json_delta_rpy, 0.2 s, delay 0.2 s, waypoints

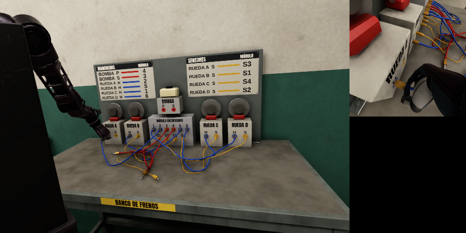R 454 -495 51, 53 -19 -83, -81 -42 -42, 0, tips 14 30 89, 15 47 92, 6 37 53, -9 36 47, -18 35 43. Base. Camera -701 -34 423, 72 -66 -22, -68 -73 -7

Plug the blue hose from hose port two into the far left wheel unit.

{"arm": {"position": {"x": 0.7, "y": -0.9, "z": 1.2}, "rotation": {"roll": -0.4, "pitch": -0.3, "yaw": 0.4}, "thumb": {"thumb_x": 2.4, "thumb_y": 13.6, "thumb_z": -7.1}, "index": {"index_x": 3.1, "index_y": -15.4, "index_z": -10.1}, "middle": {"middle_x": 0.0, "middle_y": 0.0, "middle_z": -0.1}, "ring": {"ring_x": -0.3, "ring_y": -0.7, "ring_z": 0.5}, "little": {"little_x": 0.8, "little_y": -1.4, "little_z": 0.4}}, "base": {"forward": 0.1, "left": -0.2, "turn_left": 0.0}}
